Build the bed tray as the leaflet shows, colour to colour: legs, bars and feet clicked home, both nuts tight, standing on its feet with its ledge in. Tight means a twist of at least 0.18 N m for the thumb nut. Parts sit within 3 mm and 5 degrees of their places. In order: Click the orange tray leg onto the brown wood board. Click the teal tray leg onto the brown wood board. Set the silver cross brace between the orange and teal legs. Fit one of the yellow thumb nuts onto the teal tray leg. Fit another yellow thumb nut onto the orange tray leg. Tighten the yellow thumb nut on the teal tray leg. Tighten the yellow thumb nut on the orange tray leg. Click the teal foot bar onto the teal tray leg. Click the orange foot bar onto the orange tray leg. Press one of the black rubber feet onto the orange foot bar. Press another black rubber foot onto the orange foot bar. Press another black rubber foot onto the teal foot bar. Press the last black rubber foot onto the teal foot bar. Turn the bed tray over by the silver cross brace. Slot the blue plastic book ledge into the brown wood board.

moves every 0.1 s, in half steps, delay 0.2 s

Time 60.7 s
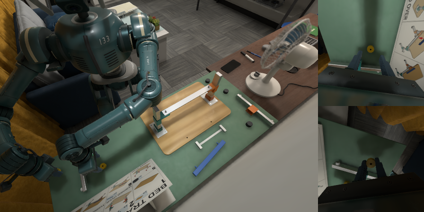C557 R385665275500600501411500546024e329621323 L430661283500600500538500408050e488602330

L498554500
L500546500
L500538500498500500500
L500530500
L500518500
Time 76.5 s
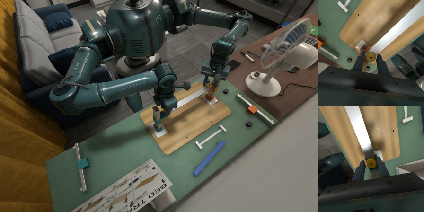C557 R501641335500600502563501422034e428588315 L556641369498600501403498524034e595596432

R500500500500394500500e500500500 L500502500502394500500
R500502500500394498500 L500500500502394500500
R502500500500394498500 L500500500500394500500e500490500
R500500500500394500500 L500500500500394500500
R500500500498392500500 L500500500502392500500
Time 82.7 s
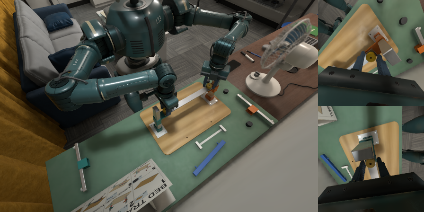C557 R501642335500600501447499585034e429583316 L556641369498600501593502464034e595598432

R500500500500416500500 L500498500500416500500
R500500502500396500500e502502500 L500498500502396500500
R500500500500394500500 L500500500502392502500
R500500500500392500500 L500500500500392500500
R500500500500392498500 L500500500500394500500e500492500
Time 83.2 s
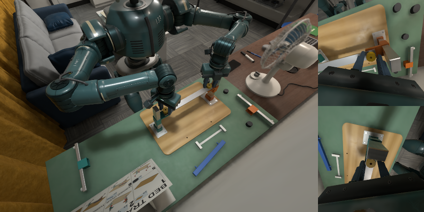C557 R501642335500600502407499537034e429584316 L556641369498600501597501526034e595597431

R500500500500392498500 L500500500502392500500
R498500500500394498500 L500500500502394500500
R500500500498392500500e502500500 L500500500500392500500
R500500500498392500500 L500500500500392500500
R500500500500394498500 L500500500500394500500
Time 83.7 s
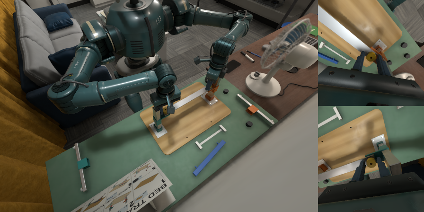C557 R501642335500600502419501441034e429586315 L556641369498600501529499596034e595596432

R500502498500396498500 L500500500502394500500
R500500498500394500500 L500500500502394500500
R500500502500392500500 L500500500500394500500
R500500502500392500500e500498500 L500500500500392500500
R500500500500394500500 L500500500500392500500
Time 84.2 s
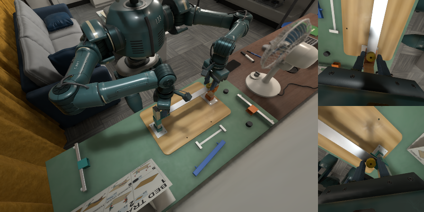C557 R501642335500600502507502400034e429588315 L556641369498600501434498575034e595597431

R500500500500394498500 L500500500500394500500
R500500500500394498500 L500500500502394500500e503492503
R500500498500392500500 L500500500502392500500
R500500500500394500500 L500500500502394500500
R500500500500394500500e502500500 L500500500500394500500
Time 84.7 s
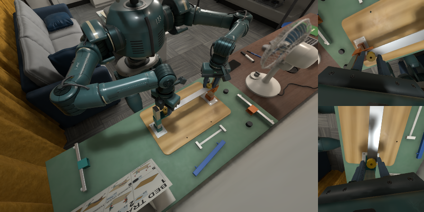C557 R501642335500600502588501453034e429589315 L556641369498600501401499484034e595596432

R500500500500394498500 L500500500500394500500
R500500500500392498500 L500500500500392500500
R500502500500392500500 L500502500502394500500
R500500500500394500500 L500500500502394500500
R500500500500394500500 L500500500502392500500
